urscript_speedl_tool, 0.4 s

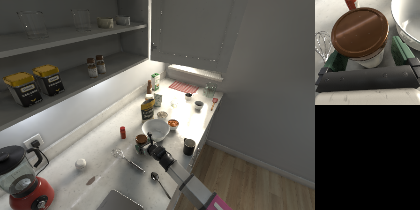R -61 859 755, -57 41 71, 78 0 62, 94. Camera 941, 2 57 82, 100 -4 0

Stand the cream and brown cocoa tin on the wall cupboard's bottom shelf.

speedl(in_tool([0.003, -0.002, -0.001, 0.00, 0.00, 0.00]), a=5)
rq_move(109)
